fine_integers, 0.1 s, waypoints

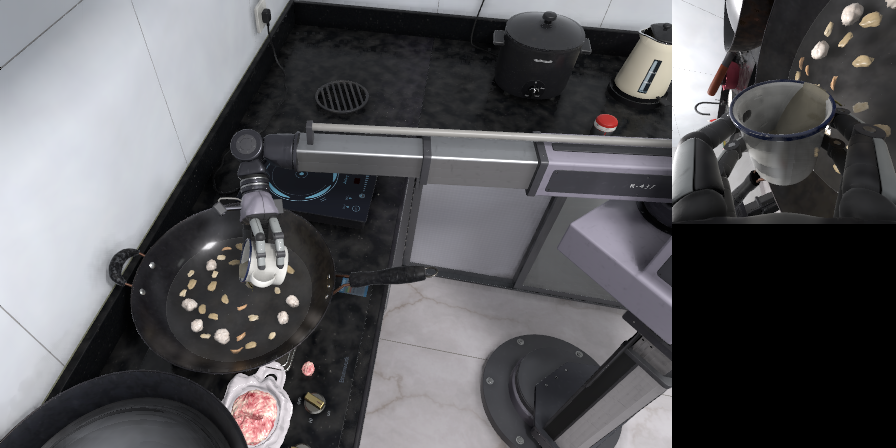R 414 805 173, -79 33 -51, 57 11 -81, 69, tips 18 -44 146, 18 42 147, -18 44 146, -18 -45 146. Camera -148 974 974, 55 -33 -77, -53 -85 -2
41398,80541,17322,-15745,-14664,4965,6942,1847,-4375,14635,1842,4167,14663,-1842,4440,14632,-1842,-4450,14648

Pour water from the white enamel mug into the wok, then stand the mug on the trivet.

41417,80490,17305,-15676,-14682,4879,5510,1845,-609,13638,1842,-1342,12365,-1842,-1370,12336,-1842,1421,12344
